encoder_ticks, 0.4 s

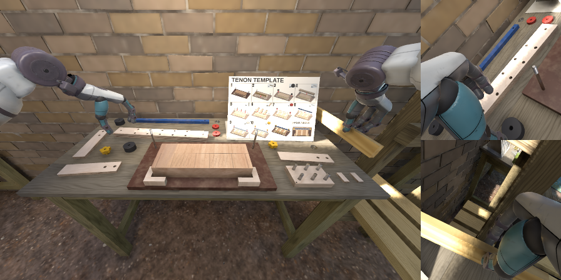R joints -13 131 42 96 78 -86 122, 811 -463 130, 11 1 -99, 17 -99 1, 10, tips 22 43 153, 30 73 155, 6 74 155. L joints 97 80 -46 111 85 -69 9, 694 444 134, 0 0 -100, -94 34 0, 76, tips 22 -10 153, 30 -106 155, 6 -107 154. Torso joints 279. Camera 264 13 422, 79 12 -60, 15 -99 0
1897,3539,2521,3143,2936,1075,3432,10,22,43,153,30,73,155,6,74,155,3157,2962,1519,3312,3019,1260,2153,76,22,-10,153,30,-106,155,6,-107,154,279

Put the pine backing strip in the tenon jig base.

1969,3473,2522,3266,2921,1029,3430,0,25,69,143,29,54,148,7,65,151,3155,2962,1518,3312,3017,1261,2153,76,22,-10,153,30,-107,155,6,-106,155,280
